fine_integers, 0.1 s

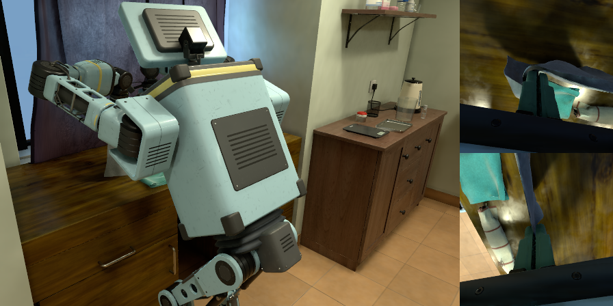R 526 -106 980, 1 0 -100, 100 0 1, 2. L 521 57 969, 20 0 -98, -8 -100 -2, 2. Base. Camera -728 745 1399, 64 -69 -36, -72 -69 4
52554,-10626,98005,22141,22237,78,187,52115,5715,96865,-31130,1268,-3211,240,0,0,0

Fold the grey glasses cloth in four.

54592,-10699,97305,22021,22117,230,10,54165,5772,96066,-31091,1250,-3215,361,2,-22,-1
